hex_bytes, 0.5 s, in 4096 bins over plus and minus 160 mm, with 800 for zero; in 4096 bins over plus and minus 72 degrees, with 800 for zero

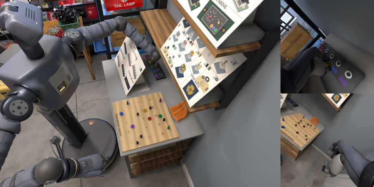R -178 730 164, 0 100 0, 93 0 37, 11, tips 17 28 107, 17 66 108, 6 43 74, -10 40 66, -21 39 60. L 119 997 1006, 2 100 0, 3 0 -100, 4, tips 15 -36 124, 24 -54 126, 6 -56 125, -10 -43 56, -22 -42 51. Base. Camera 1082, -1 81 58, 100 1 0

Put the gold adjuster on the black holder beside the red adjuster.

800800800800800800E0F8008008008008008008008008008008008008008008007D43348F27FF7DD671FFF800800800800800800800800800800800800800800800800800800
